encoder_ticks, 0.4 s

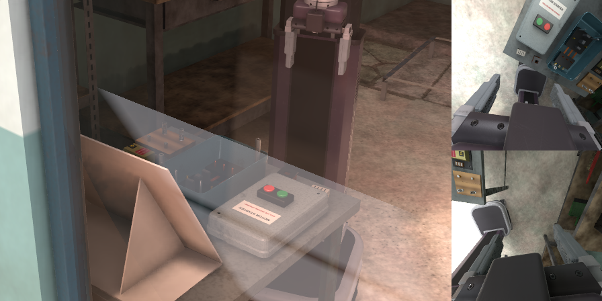R joints 55 20 34 98 0 27 -55, 264 -485 318, 0 1 -100, 0 -100 -1, 94. L joints -8 43 14 90 0 33 8, 489 126 298, 0 0 -100, 0 -100 0, 94. Torso joints 880. Base. Camera 1862 407 827, -84 -28 -46, -33 94 2
2669,2273,2440,3168,2047,2360,1428,94,1960,2533,2212,3071,2048,2426,2136,94,880,0,0,2048

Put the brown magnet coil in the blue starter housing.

2674,2272,2440,3168,2049,2360,1421,94,1958,2529,2213,3075,2046,2423,2139,94,880,67,46,1986
